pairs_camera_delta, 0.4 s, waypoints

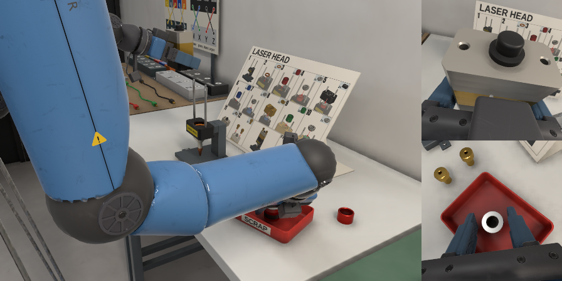R 126 133 738, -10 44 89, 99 -5 14, 48. L -64 -219 975, 79 19 58, 49 35 -79, 84. Base. Camera 453, 0 -91 -40

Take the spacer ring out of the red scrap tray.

R: position x=+0 y=-4 z=-2 rotation rx=-28.5 ry=+1.6 rz=-3.9 | L: position x=-1 y=-1 z=-1 grip=-9 | base forward=+0 left=+0 turn_left=+0.0
